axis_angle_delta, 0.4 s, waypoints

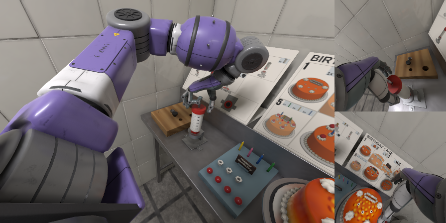R 477 -86 386, 0 0 -100, 100 0 0, 96, tips 15 -12 123, 21 106 124, 4 106 125, -13 107 122. L 464 353 194, 0 0 -100, 49 -87 0, 65, tips 15 -6 124, 23 -87 126, 7 -86 125, -10 -40 66. Base. Head 58 35. Camera 152 74 458, 43 69 -58, 85 -53 0

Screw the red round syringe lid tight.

right position: 0.0 0.0 0.0
left position: 0.0 0.0 0.1; rotation: 0.06 0.05 1.00 4.8; gripper: 5.8; thumb: 0.0 -0.6 0.0; index: 0.0 0.5 0.0; middle: 0.0 0.6 0.0; ring: 0.0 0.0 0.0
base: 0.0 0.0 0.0
